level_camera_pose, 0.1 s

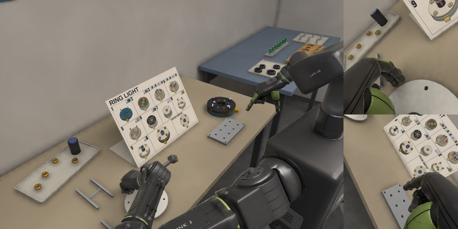R 354 574 891, -1 100 -1, -99 -1 10, 72, tips 15 -12 123, 15 105 124, 7 44 75, -10 40 67, -21 39 59. L -142 751 629, -8 99 7, 77 10 -62, 59, tips 15 -10 124, 24 -84 125, 6 -84 125, -10 -40 66, -21 -39 60. Base. Camera 1614, -1 55 83, 100 2 0
R588643473499600499401499510072t500500500i500500500m500500500r500500500l500500500 L464688407492599507577510438059t500500500i500500500m500500500r500500500l500500500 B500500500

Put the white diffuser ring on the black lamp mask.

Rt501500500i500500501 L464689407492599507577510438059t500501500r500500499
